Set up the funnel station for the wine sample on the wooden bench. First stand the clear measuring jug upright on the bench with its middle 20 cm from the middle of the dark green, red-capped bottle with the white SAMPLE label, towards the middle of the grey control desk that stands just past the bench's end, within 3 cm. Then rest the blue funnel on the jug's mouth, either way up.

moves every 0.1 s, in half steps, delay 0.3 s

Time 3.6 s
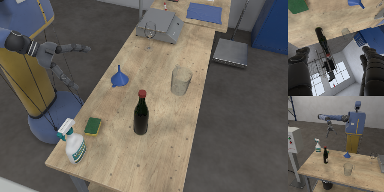C549 R432663433583556510519456588152t500408677i515590678m485590678e263621377

R555496529499508510500
R557496528499508510500
R557496528499508510500
R562498534497508511500
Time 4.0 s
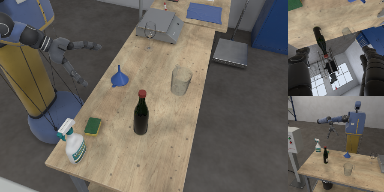C549 R442662437581559507523458588152t500408677i515590678m485590678e287641374

R570498541497508514500
R574498545497508514500e644498527
R568498539499508513500e610464519
R558496532499508510500e581440512
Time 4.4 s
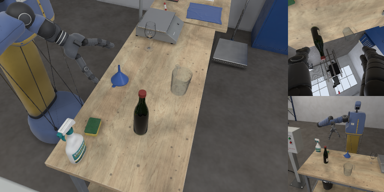C549 R456663444576565503531460586152t500408677i515590678m485590678e315651376

R550496527499508510500e567434510
R550494527499506510500e564434515
R558500532499506513500e571430519
R568502536499506513500e581428529
